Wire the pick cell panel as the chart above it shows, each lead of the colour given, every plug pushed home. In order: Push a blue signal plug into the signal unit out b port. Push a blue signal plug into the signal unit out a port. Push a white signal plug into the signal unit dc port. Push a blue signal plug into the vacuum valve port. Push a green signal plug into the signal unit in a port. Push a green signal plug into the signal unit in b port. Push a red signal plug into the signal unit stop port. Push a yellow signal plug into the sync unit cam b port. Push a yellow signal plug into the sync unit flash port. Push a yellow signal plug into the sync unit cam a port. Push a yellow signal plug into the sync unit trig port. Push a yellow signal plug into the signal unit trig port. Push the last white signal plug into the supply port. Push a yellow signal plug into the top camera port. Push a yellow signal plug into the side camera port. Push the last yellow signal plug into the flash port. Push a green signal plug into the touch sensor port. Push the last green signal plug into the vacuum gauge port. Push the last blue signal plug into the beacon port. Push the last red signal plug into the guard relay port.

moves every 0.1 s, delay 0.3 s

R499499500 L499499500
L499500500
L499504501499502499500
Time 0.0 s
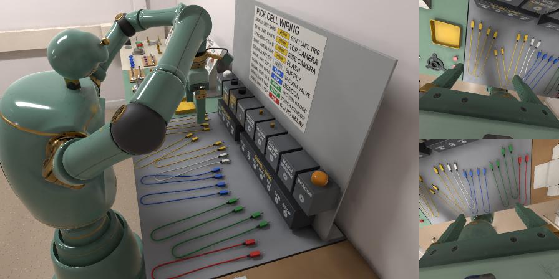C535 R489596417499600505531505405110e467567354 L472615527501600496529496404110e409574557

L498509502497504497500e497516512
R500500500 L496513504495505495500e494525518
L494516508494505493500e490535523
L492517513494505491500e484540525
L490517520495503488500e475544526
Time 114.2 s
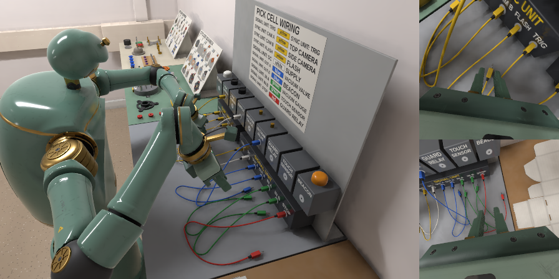C535 R509624375546586520533504406022e447608313 L488674508533587537578497437022e436624548

L502517499500507499500
L501518499500503500500
L501512499
L500505500
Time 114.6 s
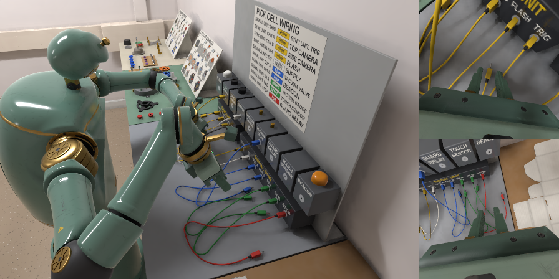C535 R509624375546586520533504406022e447608313 L489679508537587534571497430029e434630549

L499501500
hold
hold
L500499500500500500471
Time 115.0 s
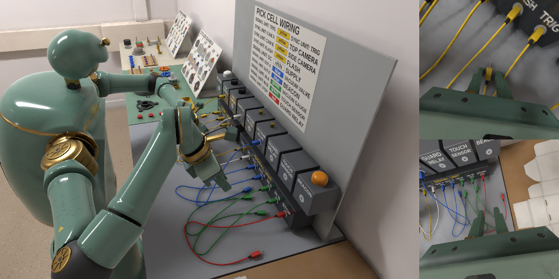C535 R509624375546586520533504406022e447608313 L490684508538587533569497428029e433634548

hold
hold
hold
hold
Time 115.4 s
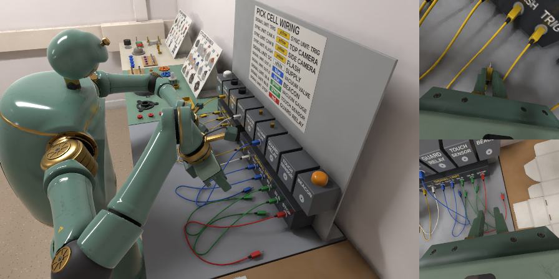C535 R509624375546586520533504406022e447608313 L490685508538587533569497428012e433634548

hold
L494498495
L489494490
L486483487
L487470487
L495458493e508469499
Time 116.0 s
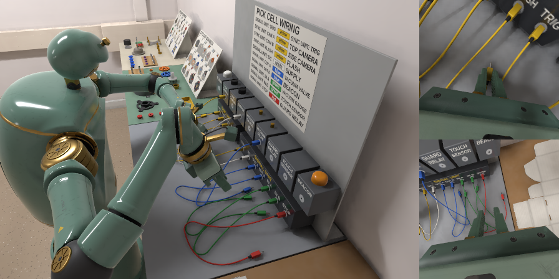C535 R509624375546586520533504406022e447608313 L488684506538586533569497428012e434633548

L505452500500502500500e504469501
L514459505500508500500e499483505
L520469508500515500500
L527474510500519500500
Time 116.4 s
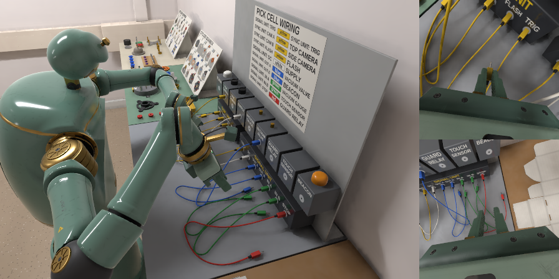C535 R509624375546586520533504406022e447608313 L485670503539586532568496427012e436625547

L532471512500519500500
L534471512500519500500
L533472511500518499500
L526479509500515499500
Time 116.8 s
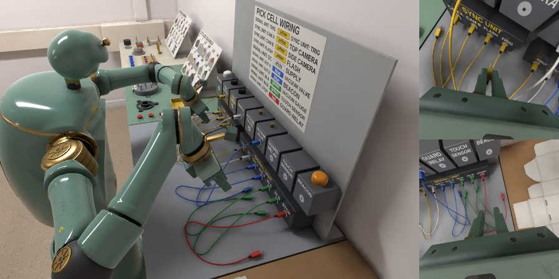C535 R509624375546586520533504406022e447608313 L497655507545587521548497412012e435622550

L519486507500510499500
L515492506500505499500
L514495504e504504493
L508498502
